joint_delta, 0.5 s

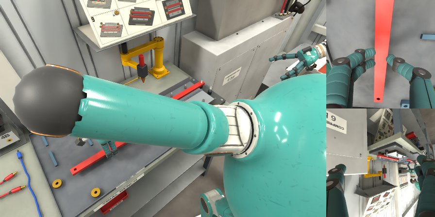R joints 13 59 27 119 110 -80 -138, 398 -283 152, 26 79 -56, -95 31 0, 126, tips 0 -75 146, 12 74 147, -12 74 147. L joints 47 130 -68 123 -69 43 26, 269 517 48, -2 -1 -100, 93 36 -3, 18, tips 0 19 145, 12 -17 147, -12 -17 146. Torso joints 413. Base. Camera -146 431 683, 64 -20 -74, -29 -96 0

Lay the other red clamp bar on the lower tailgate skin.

R499500500500500500499500t500500500i500500500m500500500 L512513538510516539516485t500479491i500519492m500517493
